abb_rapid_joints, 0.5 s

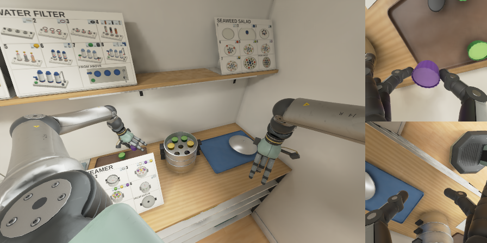R joints 114 2 -127 71 -63 34 -23, 618 -33 281, 0 0 -100, -100 -5 0, 62, tips 0 -41 145, 23 100 132, 0 39 146, -23 100 132. L joints 90 90 -111 75 -60 14 11, 403 676 132, 20 -11 -97, -38 91 -18, 42, tips 0 31 144, 23 -87 140, 0 -29 146, -23 -87 141. Torso joints 887. Base. Head 36 35. Camera 126 55 770, 66 47 -58, 58 -81 0
T_ROB_R: MoveAbsJ [114.1,2.0,-126.6,71.2,-62.9,34.1,-23.1], vmax, fine, tool0;
T_ROB_R: g_MoveTo 61.6;
T_ROB_R: Set_thumb [0.0,-40.6,145.1];
T_ROB_R: Set_index [23.0,99.6,131.9];
T_ROB_R: Set_middle [0.0,38.7,146.2];
T_ROB_R: Set_ring [-23.0,99.6,131.9];
T_ROB_L: MoveAbsJ [90.3,90.3,-111.0,75.1,-60.0,13.7,10.9], vmax, fine, tool0;
T_ROB_L: g_MoveTo 41.7;
T_ROB_L: Set_thumb [0.0,30.7,144.5];
T_ROB_L: Set_index [23.0,-87.3,140.4];
T_ROB_L: Set_middle [0.0,-28.6,145.9];
T_ROB_L: Set_ring [-23.0,-86.9,140.8];
Set_torso [887.4];
Set_base [0.0,0.0,0.0];
Set_head [35.6,35.4];

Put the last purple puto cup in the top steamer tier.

T_ROB_R: Set_thumb [0.0,-40.5,145.2];
T_ROB_R: Set_index [23.0,102.5,129.0];
T_ROB_R: Set_ring [-23.0,102.5,129.0];
T_ROB_L: MoveAbsJ [93.0,94.4,-105.3,92.1,-65.0,4.0,32.4], vmax, fine, tool0;
T_ROB_L: g_MoveTo 27.0;
T_ROB_L: Set_thumb [0.0,27.4,143.7];
T_ROB_L: Set_index [23.0,-86.9,140.6];
T_ROB_L: Set_middle [0.0,-22.9,144.9];
T_ROB_L: Set_ring [-23.0,-86.8,140.9];
Set_base [0.0,0.1,0.0];
Set_head [35.5,35.5];
